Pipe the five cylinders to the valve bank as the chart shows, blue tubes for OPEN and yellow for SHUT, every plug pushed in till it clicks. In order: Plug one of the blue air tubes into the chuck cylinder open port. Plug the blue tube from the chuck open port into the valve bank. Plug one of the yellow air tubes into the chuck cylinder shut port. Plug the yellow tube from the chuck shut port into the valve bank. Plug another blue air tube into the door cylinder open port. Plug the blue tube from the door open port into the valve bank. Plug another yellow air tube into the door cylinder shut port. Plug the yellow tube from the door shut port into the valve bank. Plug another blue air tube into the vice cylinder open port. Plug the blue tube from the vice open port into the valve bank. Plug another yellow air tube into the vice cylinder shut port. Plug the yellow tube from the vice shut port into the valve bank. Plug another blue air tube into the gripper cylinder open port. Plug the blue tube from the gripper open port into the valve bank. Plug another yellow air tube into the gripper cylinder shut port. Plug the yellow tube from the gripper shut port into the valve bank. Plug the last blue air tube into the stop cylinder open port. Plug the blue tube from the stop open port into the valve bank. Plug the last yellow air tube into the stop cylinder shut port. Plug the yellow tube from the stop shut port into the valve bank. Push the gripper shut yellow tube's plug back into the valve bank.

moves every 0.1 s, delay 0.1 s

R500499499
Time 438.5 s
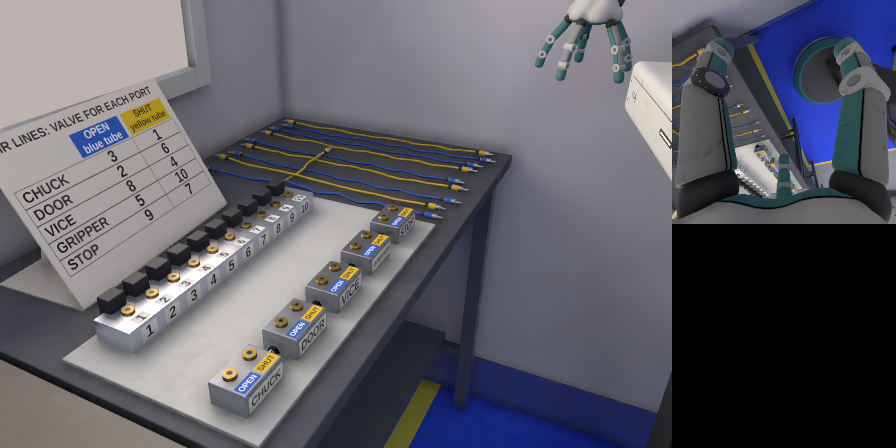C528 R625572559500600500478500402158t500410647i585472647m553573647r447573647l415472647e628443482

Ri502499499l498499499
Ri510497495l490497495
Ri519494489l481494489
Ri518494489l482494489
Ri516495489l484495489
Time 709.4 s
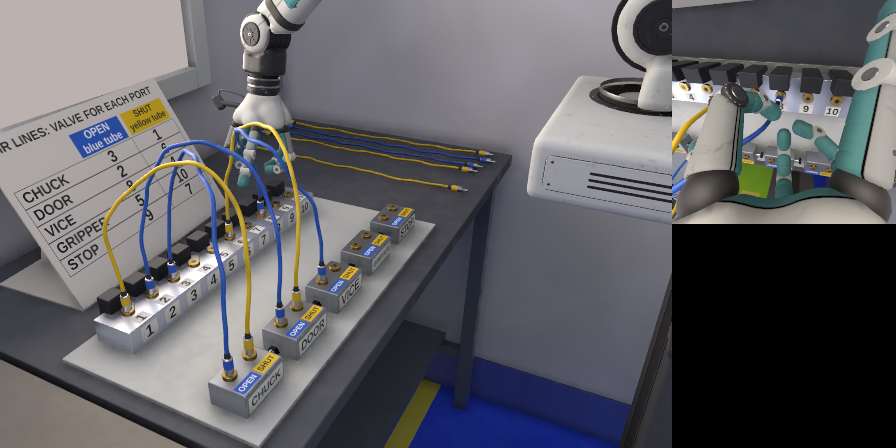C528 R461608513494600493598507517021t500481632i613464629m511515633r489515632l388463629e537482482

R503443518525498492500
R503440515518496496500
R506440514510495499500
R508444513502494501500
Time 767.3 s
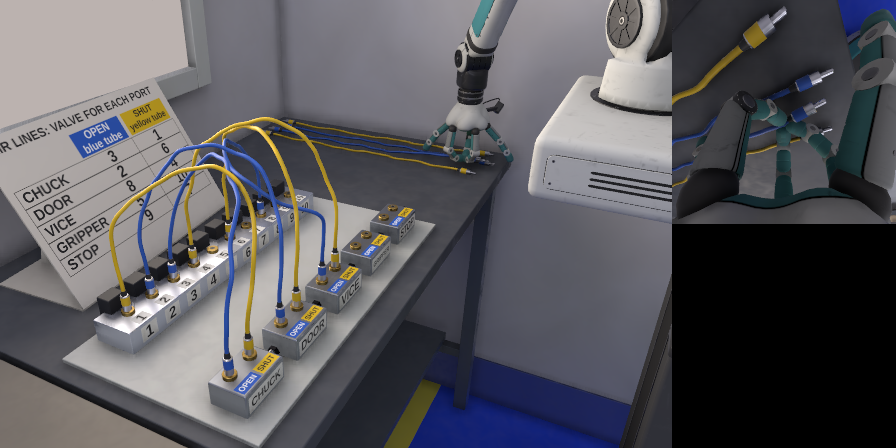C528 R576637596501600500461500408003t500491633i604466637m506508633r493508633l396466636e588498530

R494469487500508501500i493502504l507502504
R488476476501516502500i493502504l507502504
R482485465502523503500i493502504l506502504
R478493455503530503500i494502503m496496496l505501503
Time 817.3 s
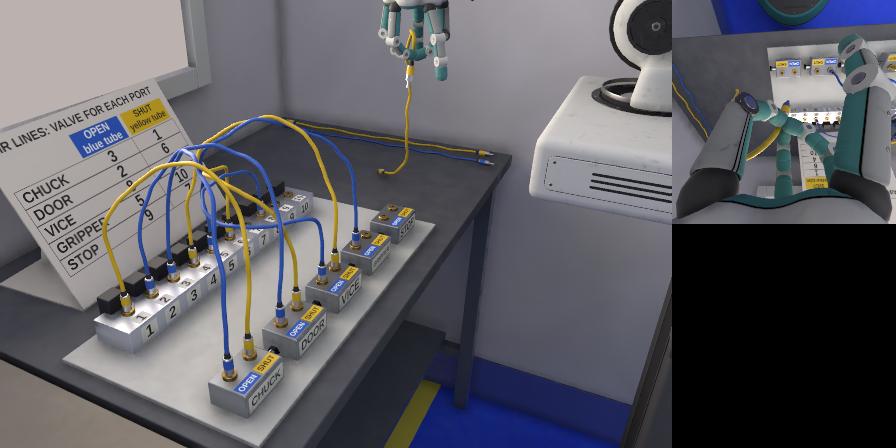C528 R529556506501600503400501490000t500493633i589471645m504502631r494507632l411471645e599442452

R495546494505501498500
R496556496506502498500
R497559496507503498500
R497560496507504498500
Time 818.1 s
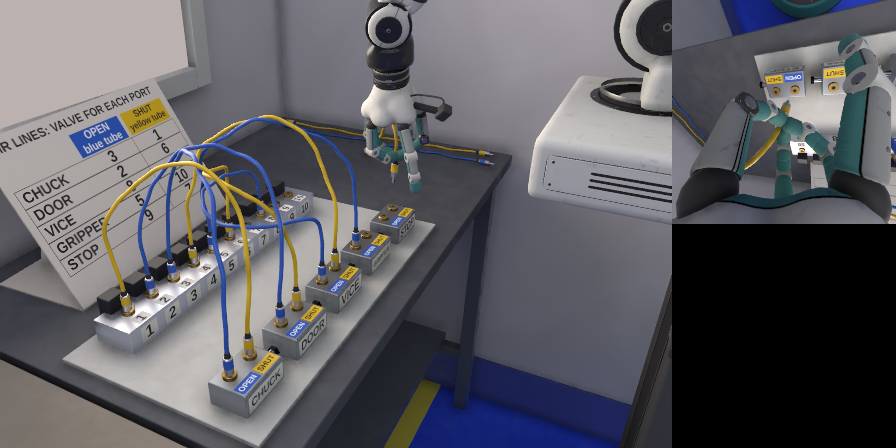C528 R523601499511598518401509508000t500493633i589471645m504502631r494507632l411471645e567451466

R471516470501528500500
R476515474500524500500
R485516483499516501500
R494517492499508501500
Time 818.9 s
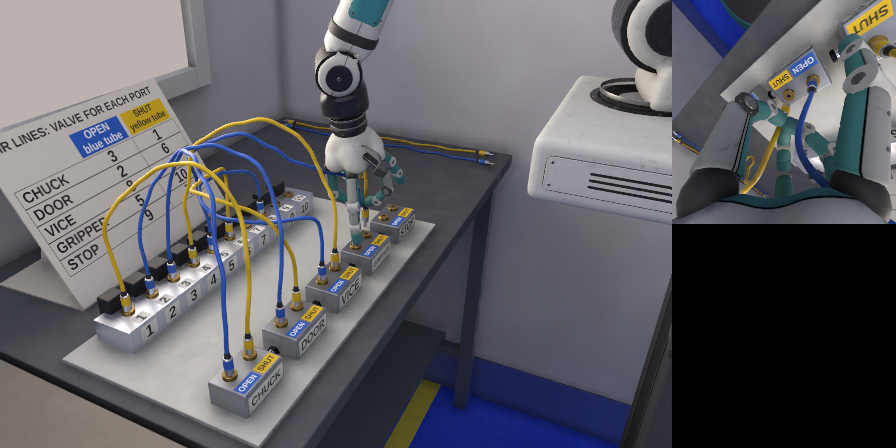C528 R510614485518597513413509549000t500493633i589471645m504502631r494508632l411471645e547464464

hold
hold
hold
hold
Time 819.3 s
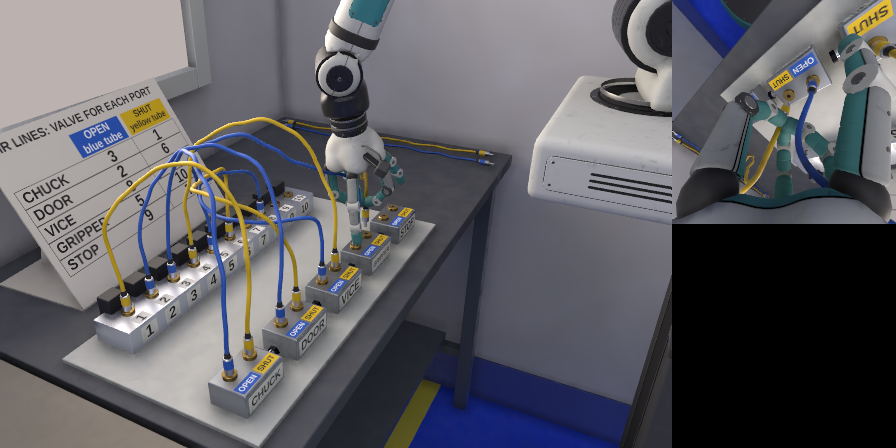C528 R510614485518597513413509549000t500493633i589471645m504502631r494508632l411471645e547464464

hold
hold
R503504503495500502500
R505507504490500504500
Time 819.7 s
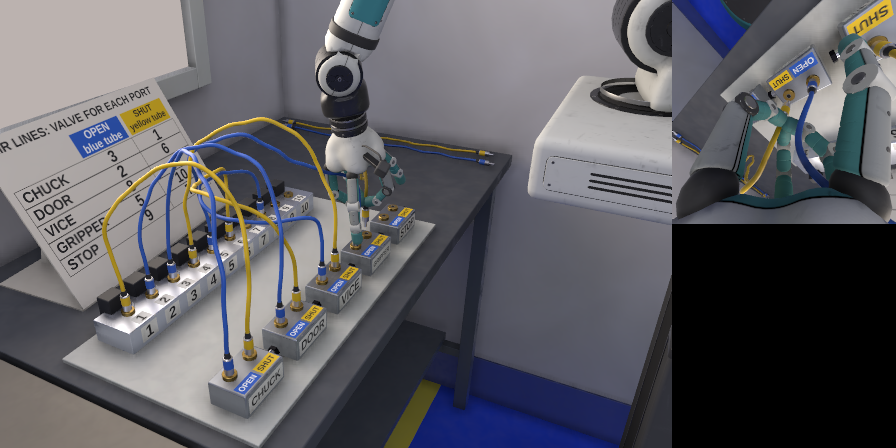C528 R510614485517598512413509548000t500493633i589471645m504502631r494508632l411471645e547464464

R504507504493500503500
R502505502
R501505500
R501505500
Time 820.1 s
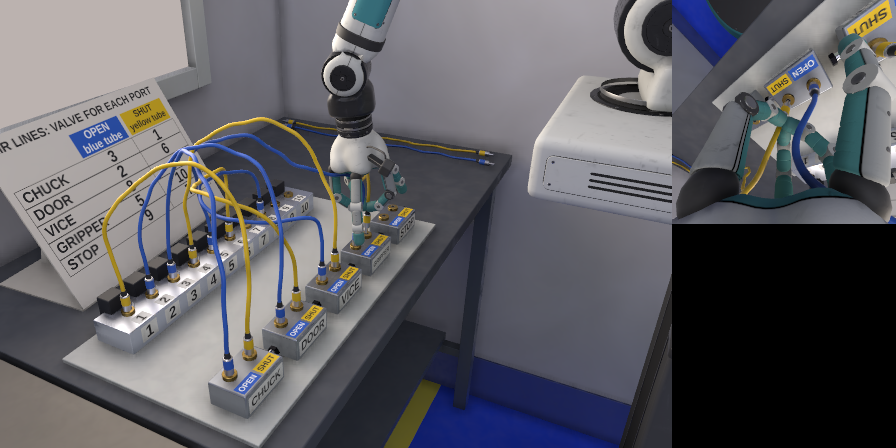C528 R511617486514599504413511548000t500493633i589471645m504502631r494508632l411471645e547465468

R501505500
R502505500
R502505500
hold
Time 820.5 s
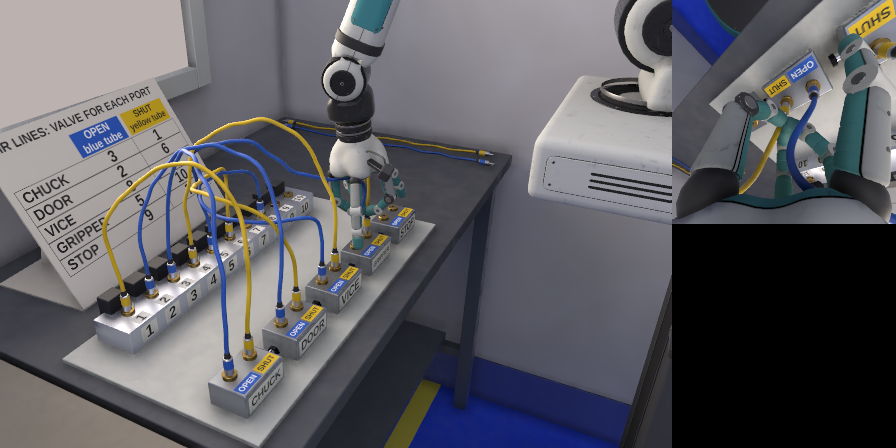C528 R511619486514599504413510548000t500493633i589471645m504502631r494508632l411471645e546466469

hold
hold
R502504501
R503507500
R503509500
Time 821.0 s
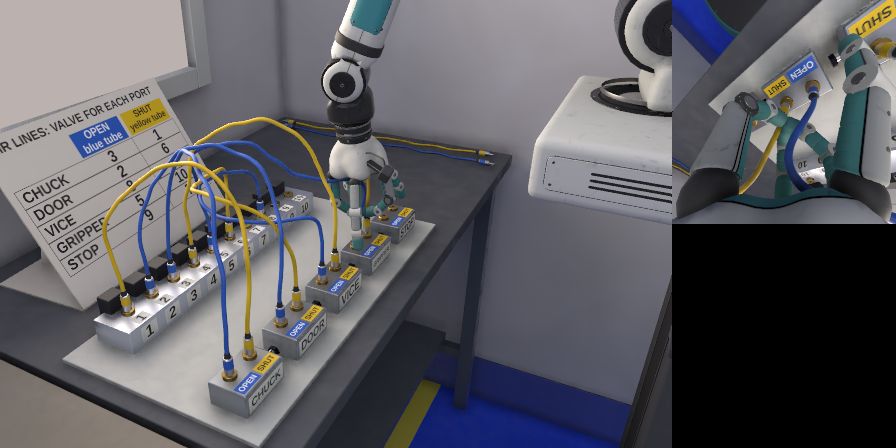C528 R510620486514599504413510548000t500493633i589471645m504502631r494508632l411471645e545467469

R503510500t500516485
R503511500
R503511500
R503509500
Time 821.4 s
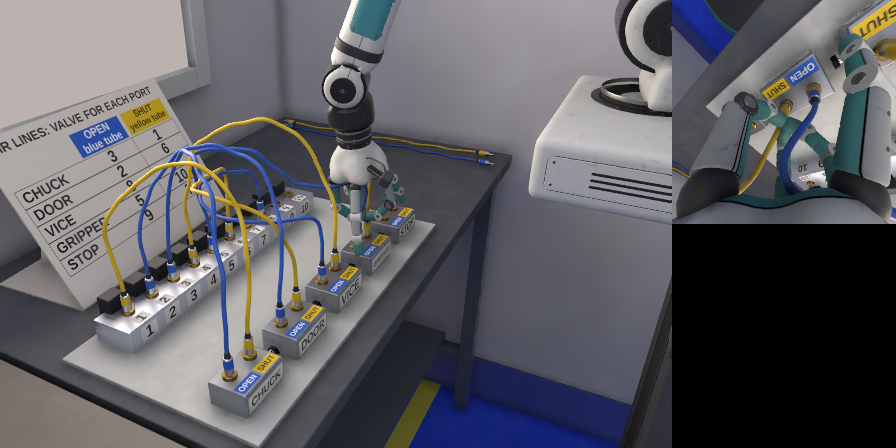C528 R511622486514599504413510548000t500492633i589471645m504502630r494507631l411471645e544468469

hold
hold
R502504501
R502500501
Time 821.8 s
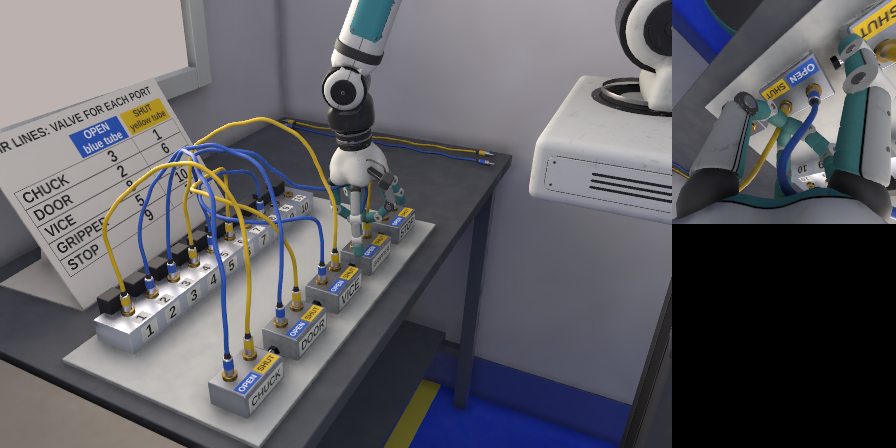C528 R511623486514599504413510548000t500492632i589471645m504502630r494507631l411471645e543469469

R502498501
R502497501
R502498501
hold
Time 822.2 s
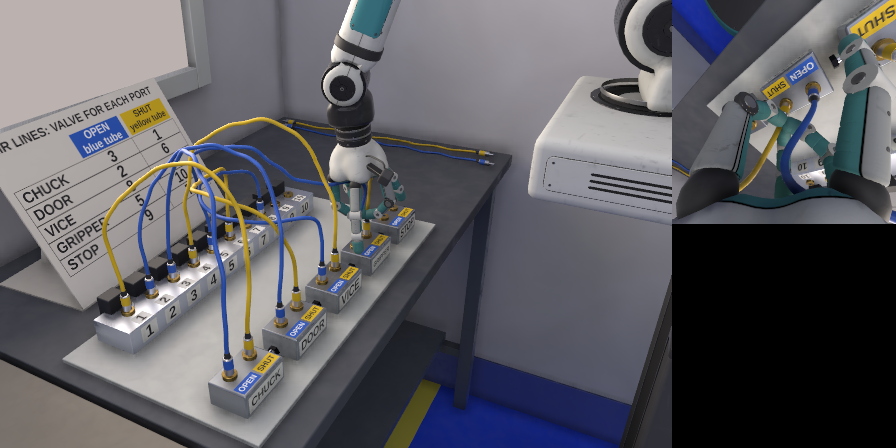C528 R511621486514599504413510548000t500492633i589471645m504502631r494507632l411471645e545467469

hold
Rt500514487i503499499m493493491r509489490l498500499
R502499501t500503493i510497495m499502496r503497495l489497494
Rt500490500i517494490m506512502r496507500l485495491
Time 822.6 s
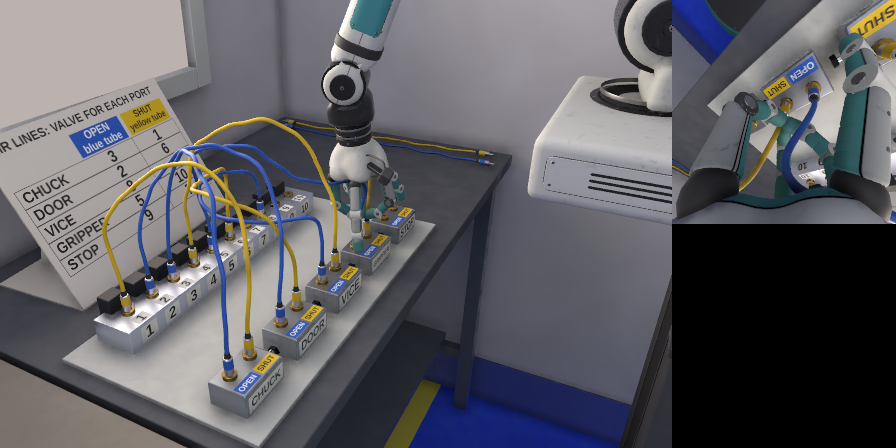C528 R511621486514599504413511548000t500492633i590471644m504502631r494508632l410471645e545467469

Rt500486501i516495489m506512502r493510501l481493486
Rt500486501i512496491m507513504r493511502l486495489
R501499500t500493500i509497492r496506501l491497492
Ri506498495
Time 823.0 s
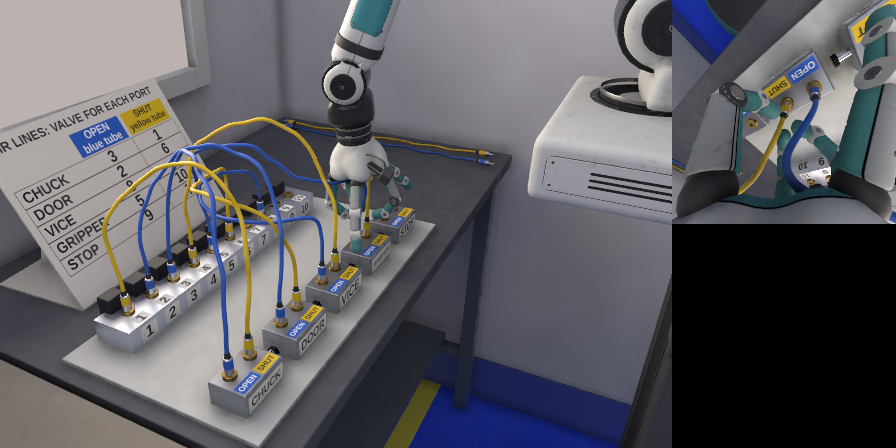C528 R511621487514599504413511548025t500478633i608465633m511515632r487517632l389464631e545467469

Rt500501500
R502499500
R502497500
R502493502499500502500
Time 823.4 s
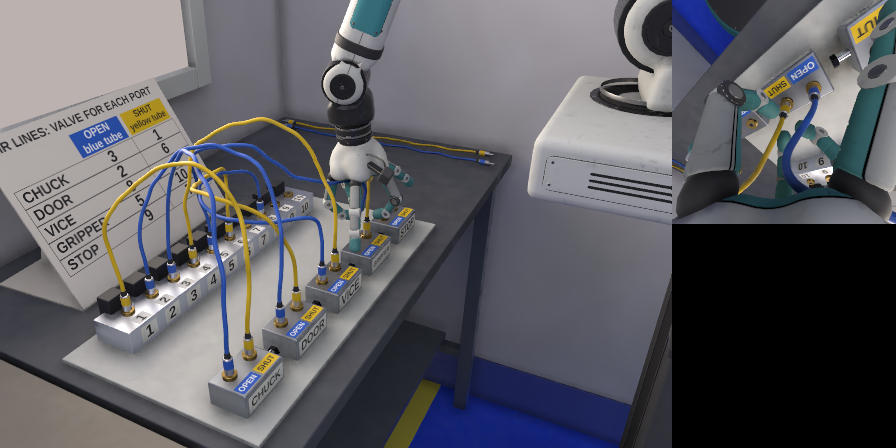C528 R511620486514599504413511548028t500478633i613463629m512518633r487518632l388463629e545467469

R503489506497500504500
R506485512494500507500
R509481519491500510500
R513477527491500512500
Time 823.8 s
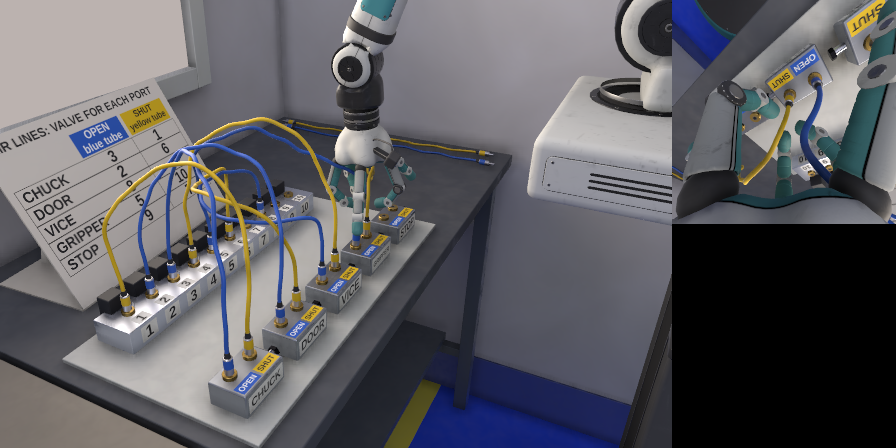C528 R512615490506600497412507547028t500478633i613463629m513518633r487518632l387463629e550463471

R517473534492501511500
R520471539495504507500
R521472543500509501500
R519477546504517497500
